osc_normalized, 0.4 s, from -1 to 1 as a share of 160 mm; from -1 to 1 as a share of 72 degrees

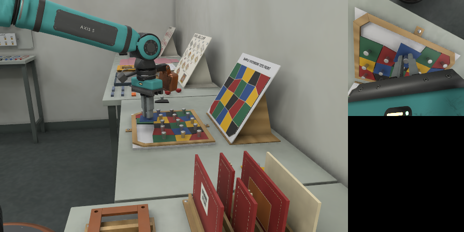R 488 346 63, 1 0 -100, -80 60 -1, 13. Camera 744 -624 383, -16 94 -31, 99 17 -1

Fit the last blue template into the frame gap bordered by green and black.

[-0.020, 0.018, -0.125, 0.001, 0.003, 0.016, 0.99]
